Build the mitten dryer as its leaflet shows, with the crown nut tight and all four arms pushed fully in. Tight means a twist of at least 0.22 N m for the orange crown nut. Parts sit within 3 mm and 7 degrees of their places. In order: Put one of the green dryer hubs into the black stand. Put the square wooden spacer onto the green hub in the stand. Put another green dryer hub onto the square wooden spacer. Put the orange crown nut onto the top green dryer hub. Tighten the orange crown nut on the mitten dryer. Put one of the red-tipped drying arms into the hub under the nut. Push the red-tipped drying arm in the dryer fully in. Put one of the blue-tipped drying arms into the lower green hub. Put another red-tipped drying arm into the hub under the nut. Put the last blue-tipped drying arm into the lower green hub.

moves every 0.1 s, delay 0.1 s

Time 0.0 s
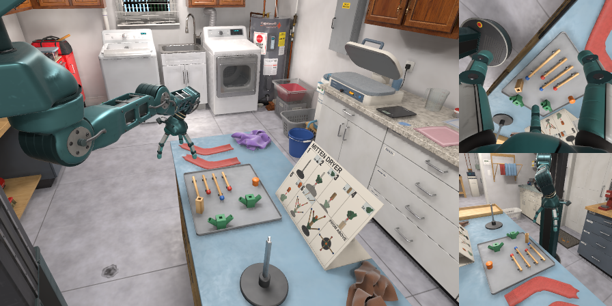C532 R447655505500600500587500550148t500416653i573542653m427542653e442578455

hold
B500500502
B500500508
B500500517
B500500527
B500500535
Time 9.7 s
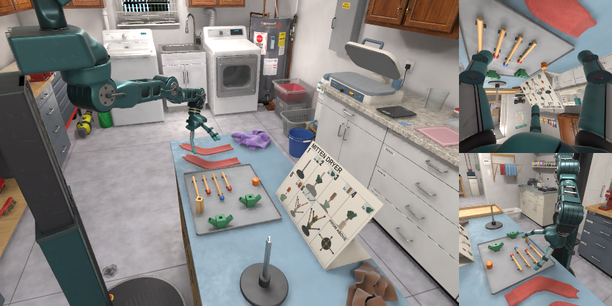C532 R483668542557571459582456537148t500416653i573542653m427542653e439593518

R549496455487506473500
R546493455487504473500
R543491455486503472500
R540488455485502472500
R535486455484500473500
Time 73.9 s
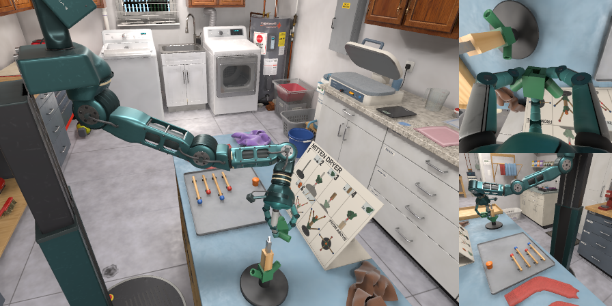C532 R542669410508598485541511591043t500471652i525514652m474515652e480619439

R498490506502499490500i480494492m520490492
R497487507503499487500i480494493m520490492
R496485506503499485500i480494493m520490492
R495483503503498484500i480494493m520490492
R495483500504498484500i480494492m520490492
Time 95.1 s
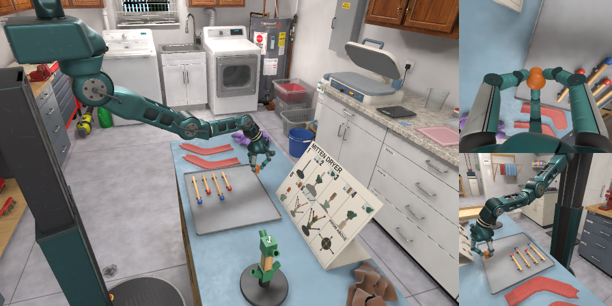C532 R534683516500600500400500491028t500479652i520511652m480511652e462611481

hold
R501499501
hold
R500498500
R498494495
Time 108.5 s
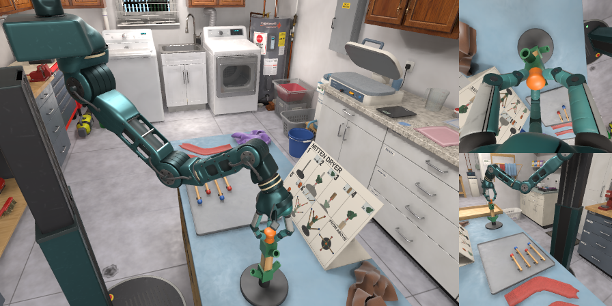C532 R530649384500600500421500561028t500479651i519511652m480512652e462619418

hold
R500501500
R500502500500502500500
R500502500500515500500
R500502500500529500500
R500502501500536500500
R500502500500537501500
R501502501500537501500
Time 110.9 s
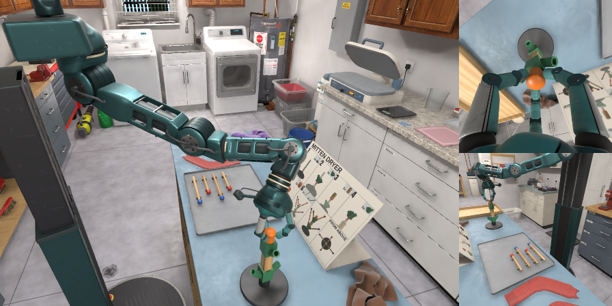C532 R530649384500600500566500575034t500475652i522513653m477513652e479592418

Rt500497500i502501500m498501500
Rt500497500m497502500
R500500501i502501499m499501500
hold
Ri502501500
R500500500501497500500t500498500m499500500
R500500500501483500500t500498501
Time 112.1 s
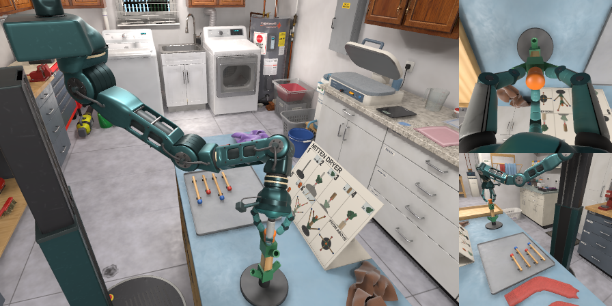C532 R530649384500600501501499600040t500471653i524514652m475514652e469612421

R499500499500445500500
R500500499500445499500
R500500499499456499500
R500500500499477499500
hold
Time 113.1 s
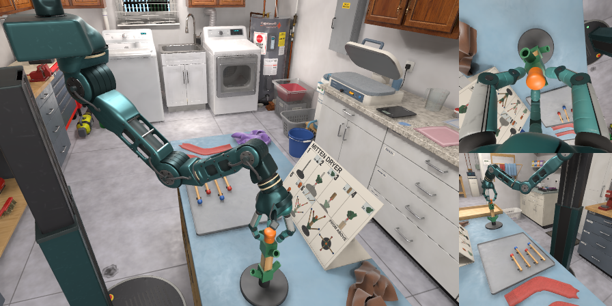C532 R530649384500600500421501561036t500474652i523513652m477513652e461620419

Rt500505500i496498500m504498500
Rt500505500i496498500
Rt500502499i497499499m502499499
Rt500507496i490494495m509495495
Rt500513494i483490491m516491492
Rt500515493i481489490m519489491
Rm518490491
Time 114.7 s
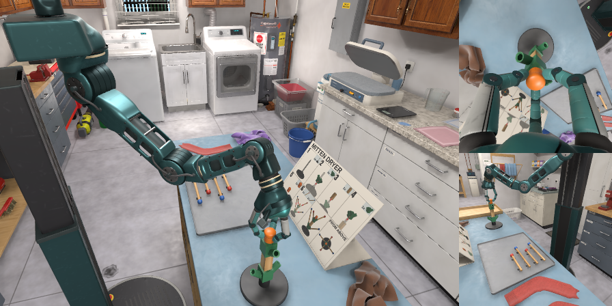C532 R530649384501600500459500591028t500478652i519511652m480512652e465616421

R500499499500537501500
R500500500500537500500
R500500500500537500500
R500499500500537500500
R500499500500536500500
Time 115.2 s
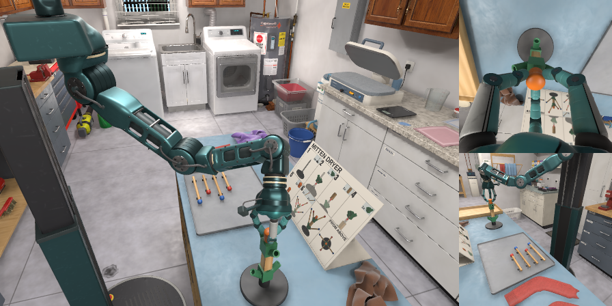C532 R530649384500600500526499596028t500478652i519511652m480512652e473605421

R500500500500536500500
R500500499500534500500
R500500499500522500500
R500500500
hold
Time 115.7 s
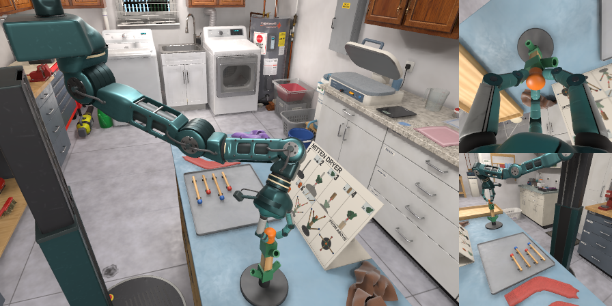C532 R530649384500600500567500574028t500478652i519511652m480511652e479592418

R500500499
hold
R500500500t500510496i486492493m513493494
Rt500504499i495497498m505497498
Rt500499500i501500500m499500500
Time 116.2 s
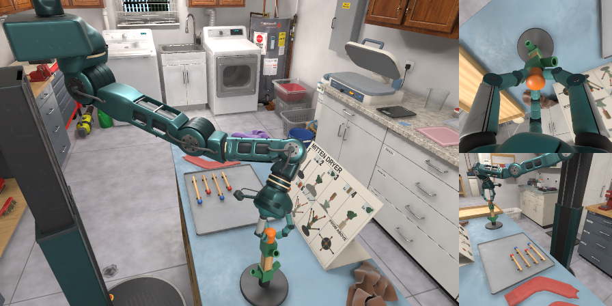C532 R530649384500600500567500575029t500478652i520511652m480512652e479592418

Rt500499500
R500500500t500498500i501501500m499501500
Rt500498500i502501500m498501500
Rt500496500i503502500m497502500
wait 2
Rt500499500i502501500
Rt500499500
Rt500499500
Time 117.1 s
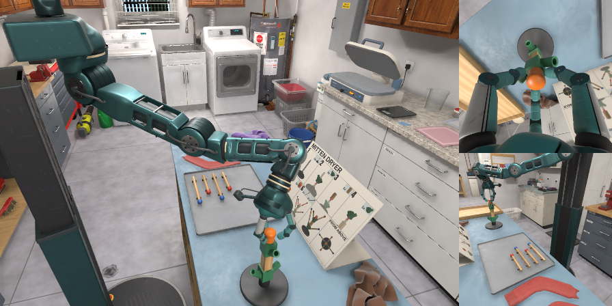C532 R530649384500600500567500575040t500472652i525514652m475514652e479592418

hold
hold
R500500500500483500500
R500500500500465500500
R499500501500455500500
R500499501500450500500
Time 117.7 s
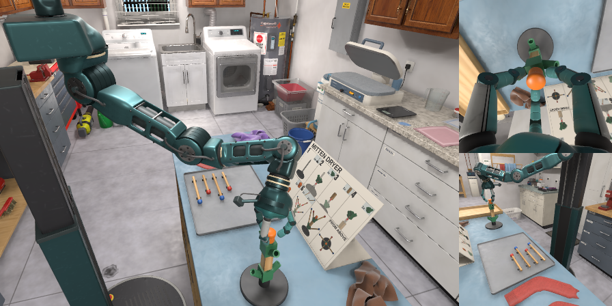C532 R530649384500600501530499595041t500471652i525515652m475514652e474604420

R500500500500446500500
R499500499500445500500
R499500499499445500500
R500500500500445499500
R500500499500456499500
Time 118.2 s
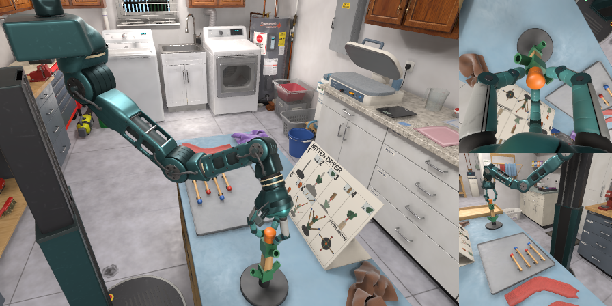C532 R530649384500600500429500570041t500471652i525515652m475514652e463618420

R500500499500477499500
R499500500500493500500
hold
hold
hold
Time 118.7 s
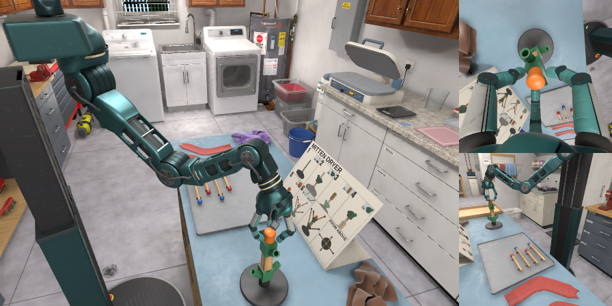C532 R530649384500600500421500561041t500471652i525514652m475514652e461619418

R500500500t500502500i498499500m501499500
Rt500505500i496497500m503498500
hold
Rt500505500i496497500m503498500
Rt500505500i496497500m503498500
Ri495497500m504498500
Rt500502499i496498498m502499499
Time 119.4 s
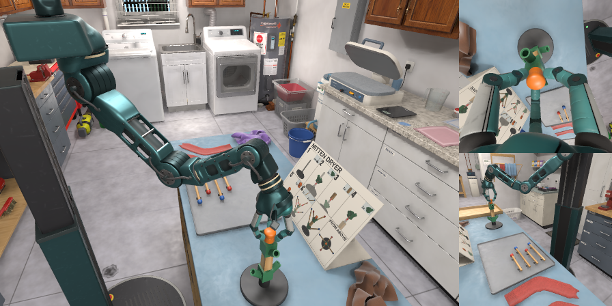C532 R530649384500600500421500561031t500477653i520512653m479512653e462619418

Rt500507496i489494494m510494495
Rt500513493i483490490m517490491
Rt500515493i481489489m518489490
Ri482490490
Rm517490491
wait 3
R500500500500503500500
R500500500500515500500
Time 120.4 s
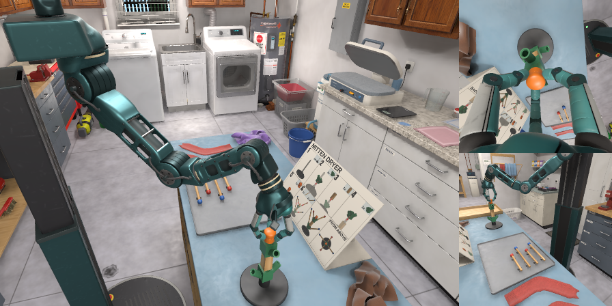C532 R530649384500600500421500562028t500479652i519511652m480512651e462619418

R500500500500529500500
R500500501500535500500t500511495i485491492m514491493
R500500501500537500500
R500500500500537500500t500513494i483490491m516490492
R500500500500537500500t500514494i482490491m517490491
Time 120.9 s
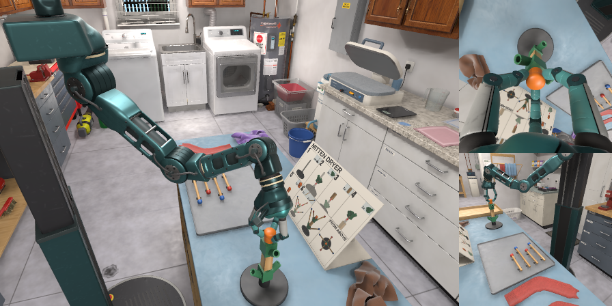C532 R530649384501600501472500596028t500478652i519511652m480512651e467615421

R500500501500536501500
R500500501500536501500
R501500500500537500500
R501500501500537500500
R501500501500537500500
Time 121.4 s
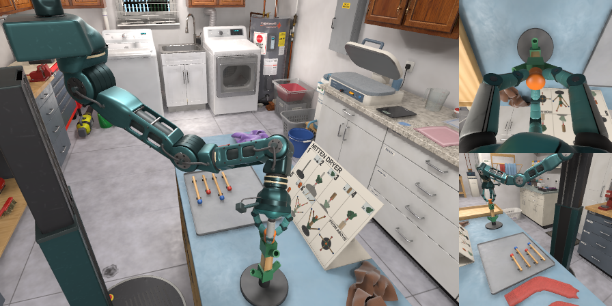C532 R530649384500600500539500592028t500479652i519511652m480512651e475602420

R501500500500534500500
R501500500500521500500
R501500500500508500500
hold
hold
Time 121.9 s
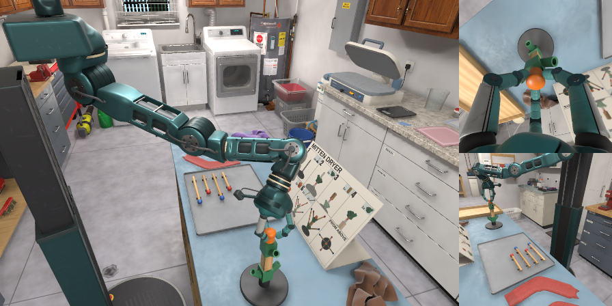C532 R530649384500600500567500574028t500478652i519511652m480512651e479591418

Rt500510496i486492494m513492494
Rt500504499i495497498m504497498
Rt500499500i501500500m499500500
Rt500499500m499501500
R500500500t500498500i501501500m498501500
R500500500t500498500i502501500m498501500
Rt500497500i503502500m497502500
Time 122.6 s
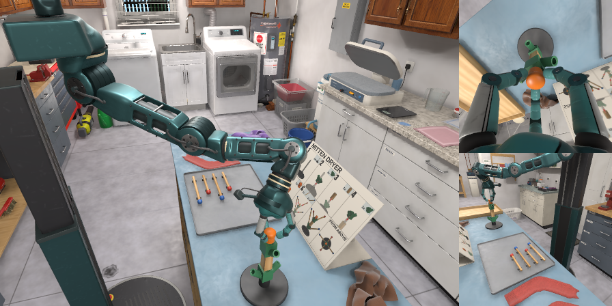C532 R530649384500600500567500574033t500475652i522512652m478513652e479592418

Rm499501500
Rt500498500
Rt500498500i502501500m499500500
Rt500498500
Rm499501501
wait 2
R500500500500483500500
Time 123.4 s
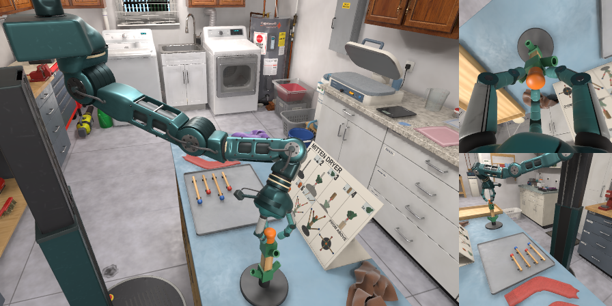C532 R530649384500600500567500574041t500471652i525515652m475514653e479591418

R500500500500466500500
R499501501500457500500
R500500501500451500500
R500500501500447500500
R499500500500446500500
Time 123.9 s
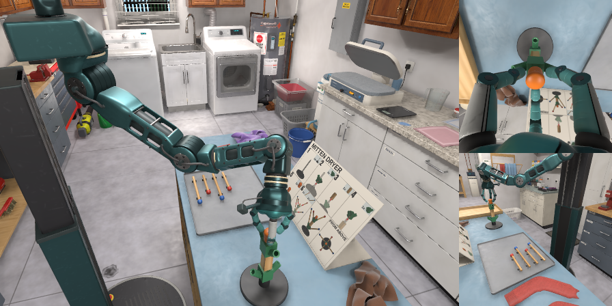C532 R531649385500600501493499600041t500471652i525515652m475514653e470611421

R498500499500445500500
R499500499500445499500
R500500500500453499500
R500500500500475499500
R499500499500492500500
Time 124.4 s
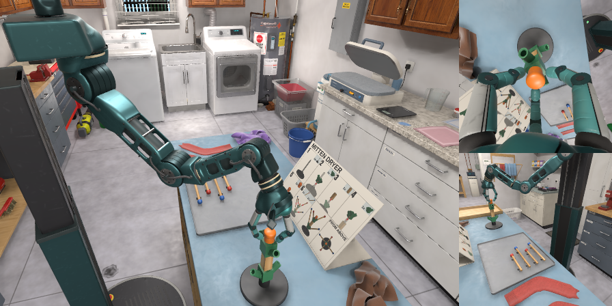C532 R530649384500600500421500562041t500471652i525515652m475514653e461620419

R500500500
hold
Rt500504500i496498500m504498500
Rt500505500m505497500
R499500500i496498500
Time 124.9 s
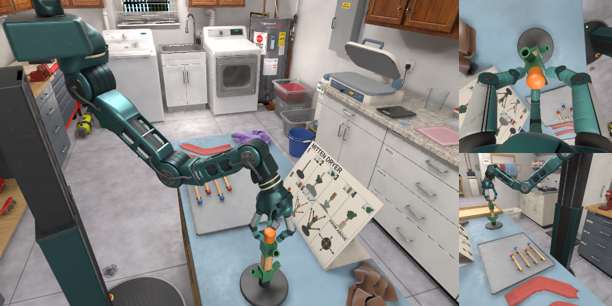C532 R530649384500600500421500561034t500475652i522513652m478513653e462619418

Rt500505500i496497500m505497500
Rt500505500i496497500m505497500
Rt500499500i496497500m501500500
Rt500505498i494496497m507496497
Rt500511495i487492493m514492492
Rt500513494i486492492m516490491
Rt500511496i488493494m514492493
hold
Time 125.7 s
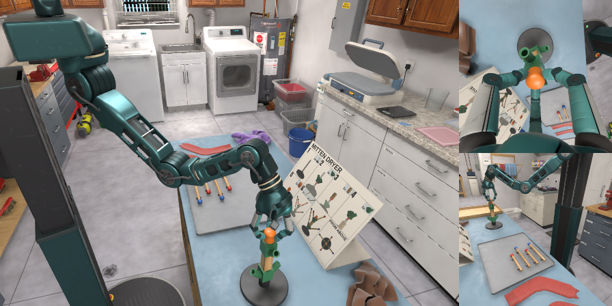C532 R530649384500600500421500561028t500477652i519511652m481511652e461619418

Rt500510496
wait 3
R500501500500503500500
R500501500500515500500
R500500500500529500500t500511495i487492493m514491492
R500501500500536500500t500512495i486492493m515490492
R500501500500537500500
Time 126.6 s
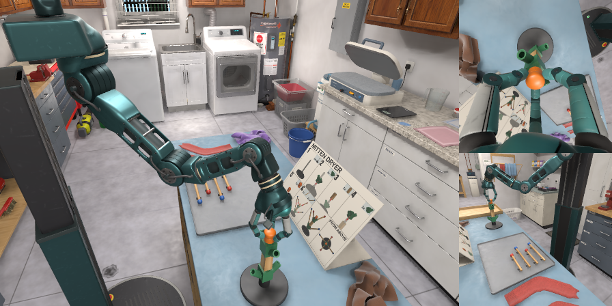C532 R530649384500600501442500581028t500477652i519511652m481511652e464618420

R500500500500537501500t500513495i485491493m516490492
R500500499500537501500t500514494i483490491m518489490
R500500500500536500500m518489490
R500500500499536500500m518489490
R500500499500537500500m518489490
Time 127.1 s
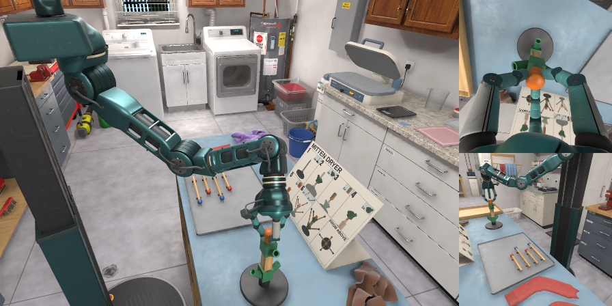C532 R530649384500600500513500599028t500478652i519511652m481511652e471608421

R500501499500537500500
R500501499500537500500
R500500499500534500500t500515494m519488490
R500500499501521500500
R500500499500508501500
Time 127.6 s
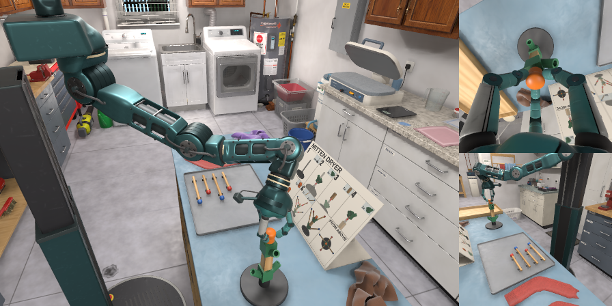C532 R530649384500600500566500575028t500478652i519511652m481511652e479592418

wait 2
Rt500511495i486492493m514491493
Rt500504498i495497498m505497498
Rt500499500i501500500m499500500
Rt500499500i501501500m499501500
Rt500498500i501501500m499501500
